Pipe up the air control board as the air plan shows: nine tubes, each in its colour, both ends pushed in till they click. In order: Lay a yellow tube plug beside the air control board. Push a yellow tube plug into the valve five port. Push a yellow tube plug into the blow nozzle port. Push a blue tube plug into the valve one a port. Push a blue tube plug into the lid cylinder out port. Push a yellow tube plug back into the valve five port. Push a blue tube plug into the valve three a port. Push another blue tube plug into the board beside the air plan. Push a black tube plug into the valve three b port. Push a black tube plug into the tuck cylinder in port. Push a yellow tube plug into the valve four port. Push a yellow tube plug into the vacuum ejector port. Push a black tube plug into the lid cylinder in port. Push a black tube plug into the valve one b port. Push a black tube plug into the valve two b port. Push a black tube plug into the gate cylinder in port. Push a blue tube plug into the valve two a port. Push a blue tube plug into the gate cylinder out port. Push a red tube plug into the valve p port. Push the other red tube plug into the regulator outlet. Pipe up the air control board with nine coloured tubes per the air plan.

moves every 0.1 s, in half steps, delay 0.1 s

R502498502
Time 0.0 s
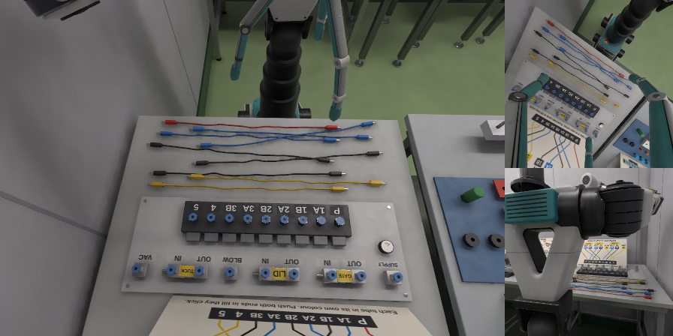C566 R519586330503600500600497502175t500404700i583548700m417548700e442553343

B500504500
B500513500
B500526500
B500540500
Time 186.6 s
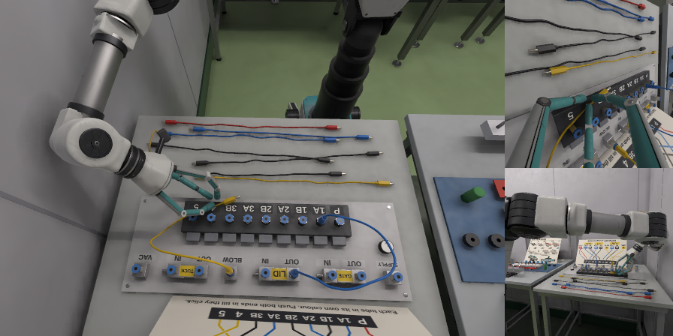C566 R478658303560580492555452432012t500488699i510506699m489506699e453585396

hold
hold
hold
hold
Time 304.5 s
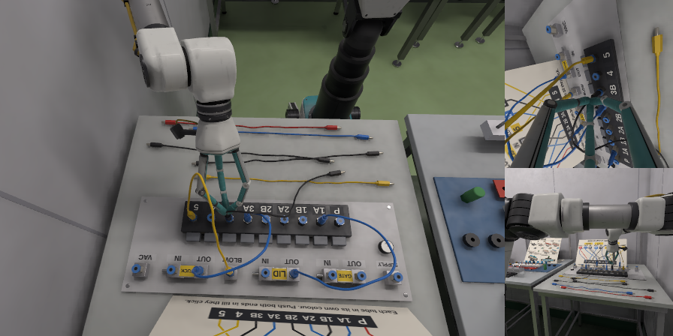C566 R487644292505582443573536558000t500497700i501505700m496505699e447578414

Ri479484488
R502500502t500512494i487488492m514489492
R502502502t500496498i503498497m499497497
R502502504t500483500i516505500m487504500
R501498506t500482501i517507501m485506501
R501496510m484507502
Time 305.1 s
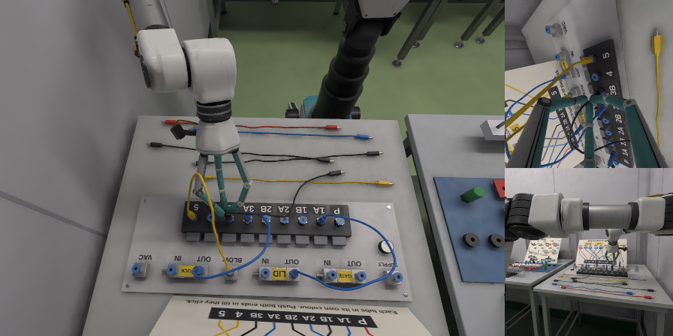C566 R487644292505582443573536558021t500482699i514508699m486508699e447578414

R499492512t500496500m494503500
R498492514m500501500
R498490514t500501500
R500490514
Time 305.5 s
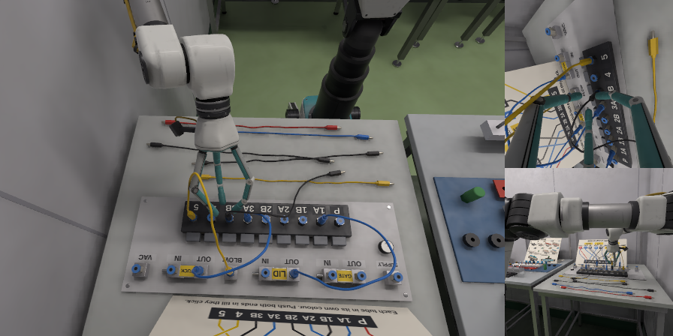C566 R486643294505582443573536558032t500478699i519511700m480511699e447577416

R500488514
R498488514
R498488514
R498490514
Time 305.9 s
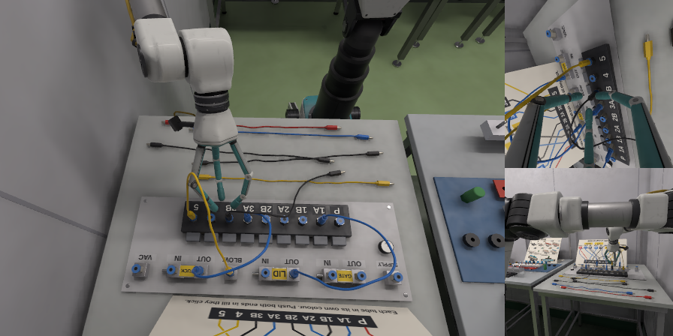C566 R486642296505582443573536558030t500479700i519511700m481511699e447576418

R498490514
R498490514
R498488514
R500488514
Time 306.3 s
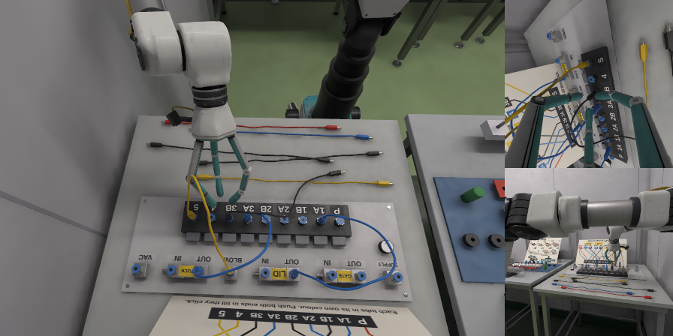C566 R485641298505582443573536558030t500479700i519511700m481511699e446575420

R498488514
R498490514
R498490514
R500490514
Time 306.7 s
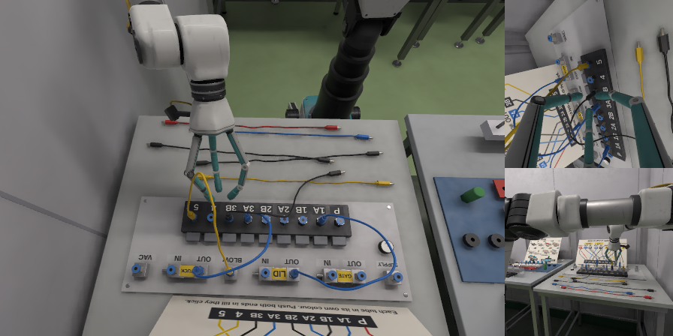C566 R484639300505582443573536558030t500479700i519511700m481511699e446574423

R500490514
R500490514
hold
hold
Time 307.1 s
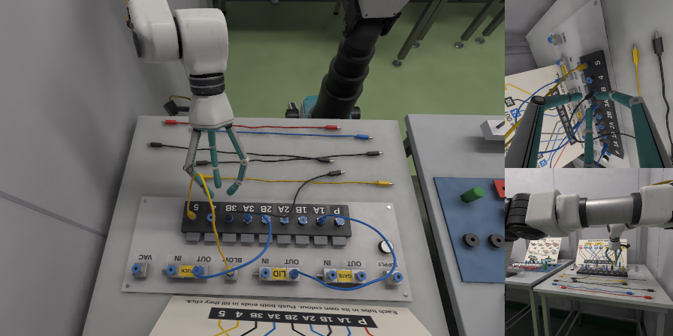C566 R484638302505582443573536558030t500479700i519511700m481511699e446573424

hold
R504496502502502500500
R507494509504506496500
R514490516509510493500t500501500i499500500
R522488523514516487500m501499500
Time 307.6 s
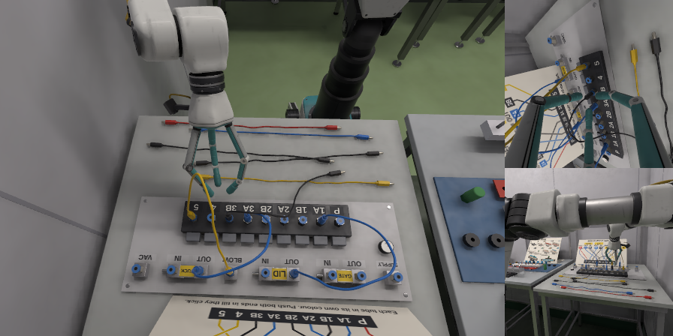C566 R484638303504583445574534557030t500479700i519511700m481511699e446573424

R529486530518520484500t500501500i499499500m502499500
R536484534522524480500t500504499i495497499m504497499
R540482537525528479500t500501500i499499500m501499500
R544484537527530477500t500503499i496498499m503498499
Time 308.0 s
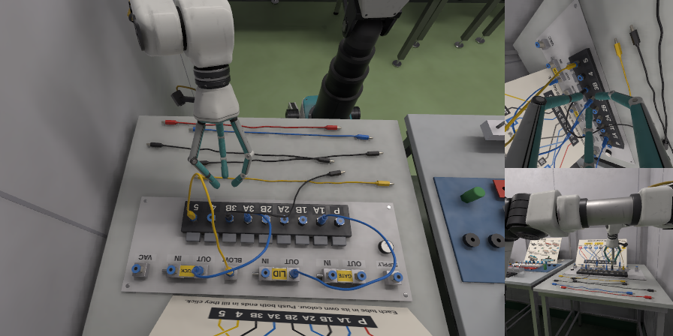C566 R488637307506587451582524552026t500481699i517510699m483510699e446574423

R544486535529530477500t500499500i501500500m499501500
R545490529529530475500t500500501m500500501
R545492525527530475500t500499501i501501501
R544496521527530475500
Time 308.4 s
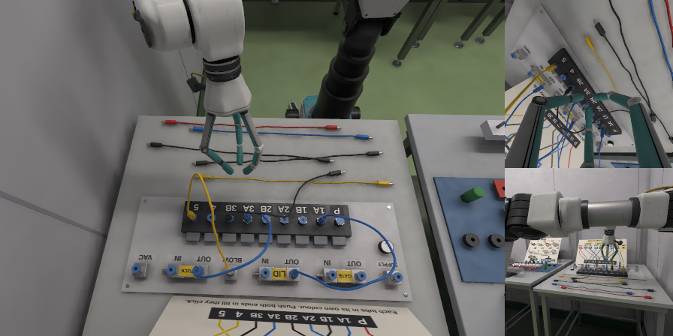C566 R496635314512593466593502537024t500481700i516509699m484509699e447576416

R542498521527530477500
R544502517527530477500
R545506515527530477500
R547508515527530477500
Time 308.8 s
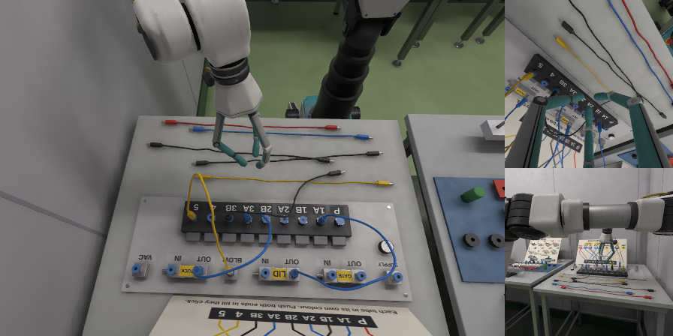C566 R503635318519595476597487522024t500481700i516509700m484509700e448577411

R547510515527530477500
R547510515527530475500
R549514514527530475500
R547516511527530475500
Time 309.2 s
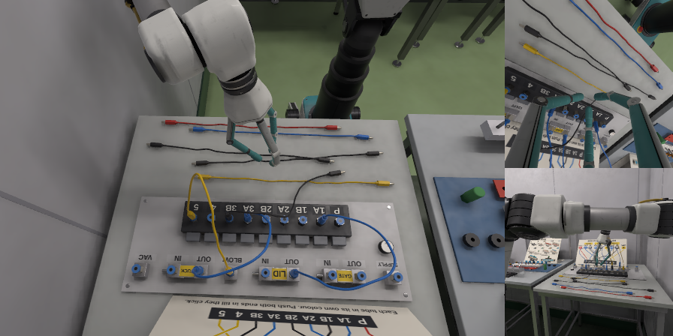C566 R512638321530595488595470499024t500481700i516509700m484509700e449580406

R549518510527530477500
R547518507527530477500
R547518507527530477500t500501500i499499500m501499500
R550518504525530475500
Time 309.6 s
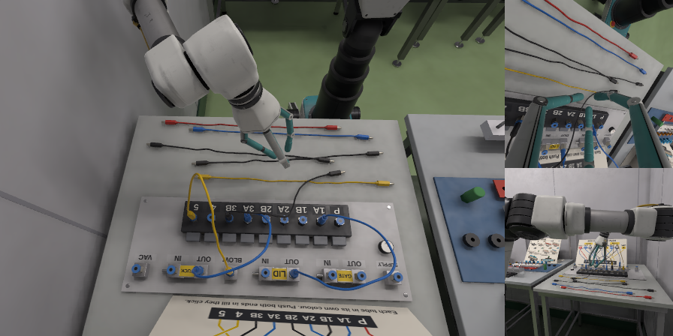C566 R520641323541591497588459477024t500481700i516509700m484509700e450583402

R550518500525530475500t500503500i498499500m502499500
R551520496527530475500t500505498i494496498m507496498e506514485
R553522492527530477500t500503500i498499500m503499500
R555524490527530477500t500505499i495497498m506497498
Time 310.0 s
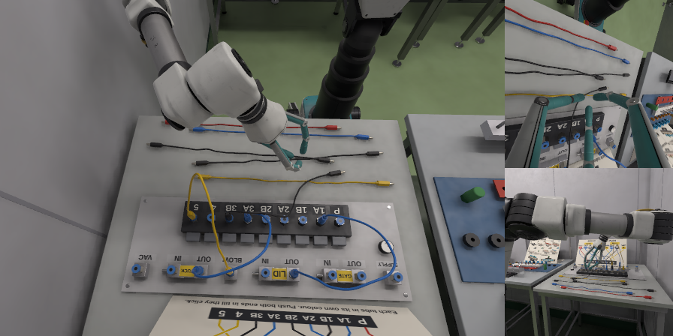C566 R529644323554584502576453455014t500486699i511507699m489506699e452585399

R558526489525530477500t500510497i488493495m512493495
R555532490525530475500t500501500i499500500m501499500
R551538492525530477500t500505498i493496498m507496498
R546550499522526480500t500496502i505503503m495503503
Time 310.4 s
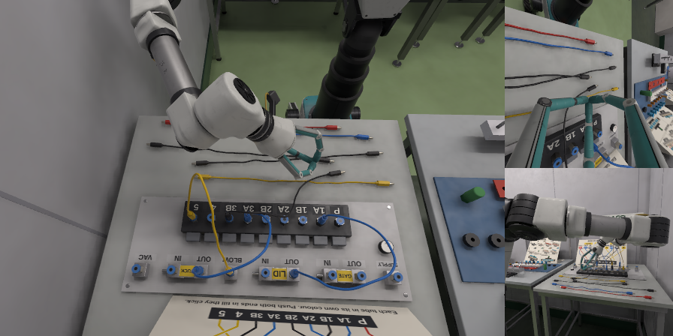C566 R538647321564577504562452438001t500492697i506503697m495503697e453588396

R540556505518520484500m495503502
R531556508512514487500
R523548507507510491500
R515532506
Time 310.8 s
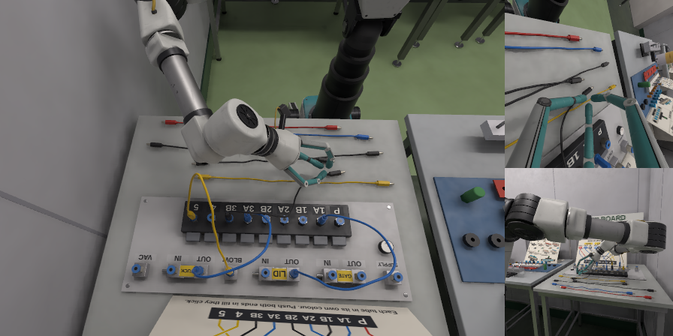C566 R545656321572569505549454426010t500488699i510506699m490505699e454593395

hold
hold
hold
hold
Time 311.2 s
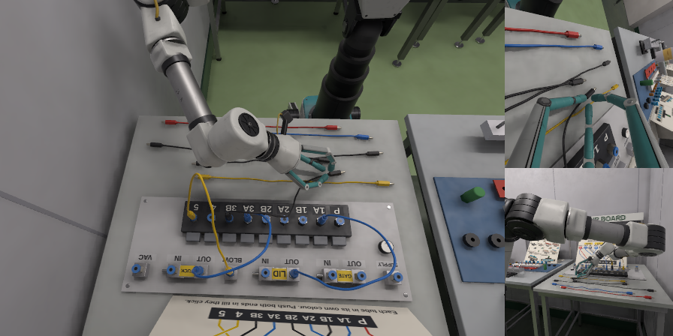C566 R547660322573568504546454424011t500488699i510506699m490506699e455595396

hold
R502498502
R502502504
R502508504
R502512504
R502512504500502502500
R502512504
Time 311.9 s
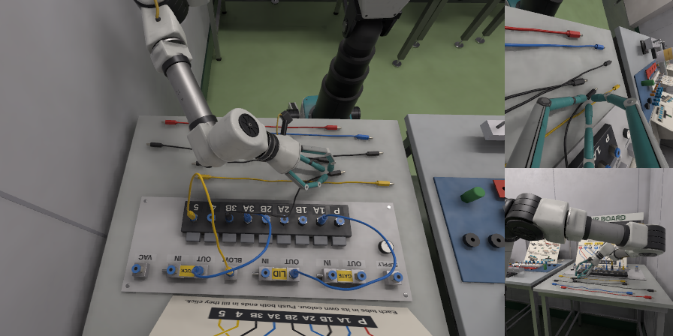C566 R547662322573568504546454424011t500488699i510506699m490506699e455595396

R502510502
R502506502
R502504500
hold
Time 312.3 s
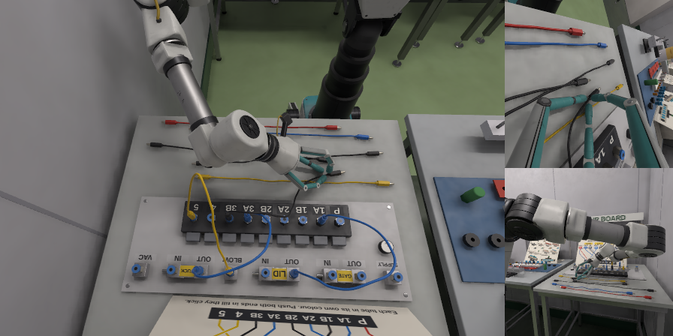C566 R547664322573568503546455423011t500488699i510506699m490506699e455596396

R502502502
hold
R504502502
R504502500
R502498502
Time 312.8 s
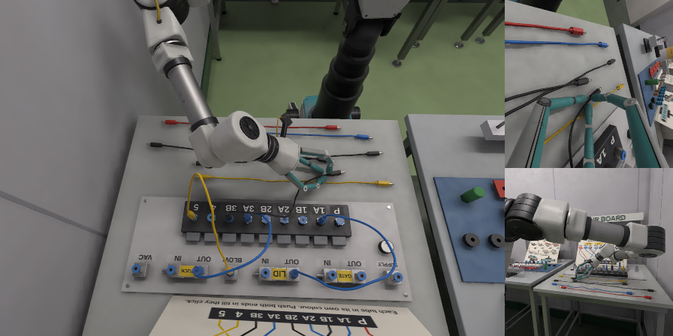C566 R547664322573568503546455423010t500489699i510506699m490506699e455596396

R502496502t500498501
hold
Rt500497501
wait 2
R502502500t500500501i499500500m501500500
R502506502t500505500i496498500m504498500
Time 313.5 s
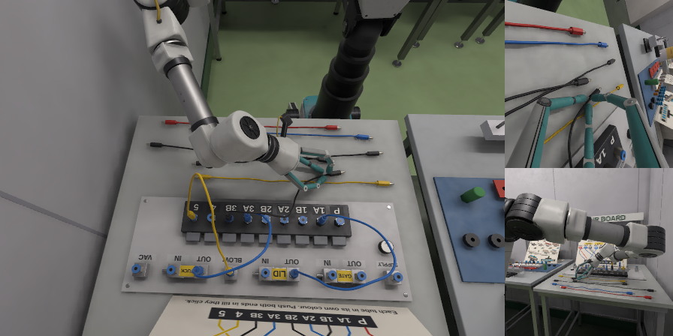C566 R547664322573568503546455423011t500488700i510506699m490506699e455596396

R502508502t500505500
Rt500505500i496497500m504497500
R504504500t500504500i496497500m504497500
R504504500t500504500i495497500m504496500
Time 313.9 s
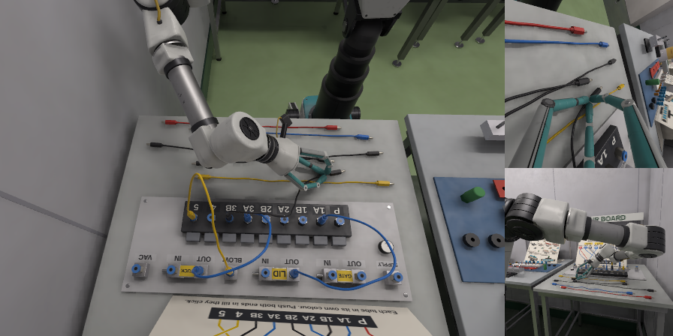C566 R547665322573568503546455424001t500495699i507504700m493505700e455596396

Rt500505500i495497499m505496499
R502504500t500505500i494496499m506495499
Rt500506500i493495499
Rt500505499m503496498
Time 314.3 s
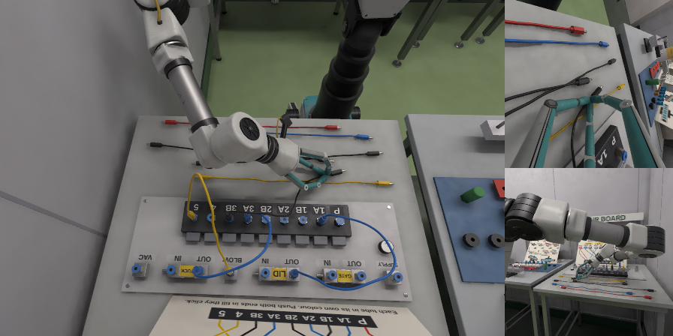C566 R547665322573568503546455424000t500497701i505504701m494506701e455596396

Rt500510496i488491494m513490494
Rt500518492i478486488m522485489
Rt500523490i472482484m529481485
Rt500523490
